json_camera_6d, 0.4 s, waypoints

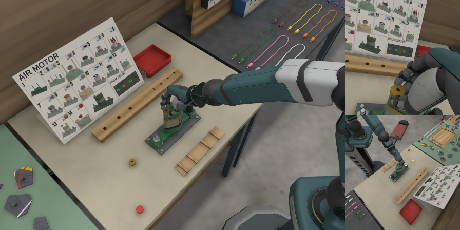R -18 -16 991, -39 64 66, -40 -77 51, 16, tips 12 31 124, 22 62 125, 3 61 124. Base. Camera 964, 0 -58 -82
{"arm": {"position": [-0.018, -0.016, 0.991], "rotation": [-0.833, 0.066, -0.550, -0.396, -0.766, 0.507], "gripper": 0.016, "thumb": [0.012, 0.031, 0.124], "index": [0.022, 0.062, 0.125], "middle": [0.003, 0.061, 0.124]}, "base": [0.000, 0.000, 0.000]}

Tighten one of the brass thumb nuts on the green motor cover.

{"arm": {"position": [-0.020, -0.018, 0.989], "rotation": [-0.794, 0.311, -0.522, -0.567, -0.690, 0.450], "gripper": 0.023, "thumb": [0.012, 0.026, 0.124], "index": [0.022, 0.067, 0.125], "middle": [0.004, 0.066, 0.124]}, "base": [0.000, 0.000, 0.000]}
